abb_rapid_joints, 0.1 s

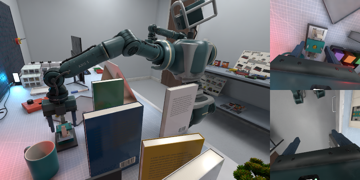R joints 109 11 -83 87 -71 101 -101, 416 15 289, 0 0 -100, 0 100 0, 110. L joints 57 122 -113 54 139 -64 96, -59 778 75, 0 0 -100, -1 -100 0, 69. Torso joints 303. Base. Camera -589 766 432, 79 -48 -38, -50 -86 5
T_ROB_R: MoveAbsJ [109.4,10.9,-83.3,86.6,-71.2,101.1,-101.4], vmax, fine, tool0;
T_ROB_R: g_MoveTo 110.0;
T_ROB_L: MoveAbsJ [57.0,121.5,-112.8,54.0,138.5,-63.9,96.0], vmax, fine, tool0;
T_ROB_L: g_MoveTo 69.0;
Set_torso [303.3];
Set_base [0.0,0.0,0.0];

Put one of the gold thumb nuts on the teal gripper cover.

T_ROB_L: MoveAbsJ [57.1,121.6,-112.9,54.1,138.5,-63.7,96.0], vmax, fine, tool0;
T_ROB_L: g_MoveTo 70.8;
Set_base [-0.1,-0.1,0.0];
